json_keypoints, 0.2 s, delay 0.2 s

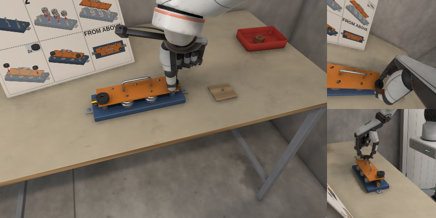R 624 141 77, 0 1 -100, 86 -50 0, 16, tips 21 40 176, 22 92 178, 9 64 89, -14 61 79, -31 59 72. Camera 139 359 507, 65 -25 -72, -36 -93 0
{"arm": {"points": [623.4, 140.6, 197.5, 608.3, 150.5, 77.5, 639.4, 132.4, 77.5], "thumb": [21.1, 40.3, 175.7], "index": [21.5, 91.6, 177.7], "middle": [9.2, 63.6, 89.0], "ring": [-14.3, 60.6, 79.5], "little": [-31.1, 59.2, 72.5]}}

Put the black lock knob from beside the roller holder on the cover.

{"arm": {"points": [623.6, 142.4, 196.5, 616.5, 150.3, 76.5, 630.9, 134.7, 76.5], "thumb": [23.5, 49.1, 173.8], "index": [22.5, 82.7, 175.5], "middle": [9.1, 63.1, 89.8], "ring": [-14.8, 60.5, 79.4], "little": [-30.4, 59.0, 73.0]}}
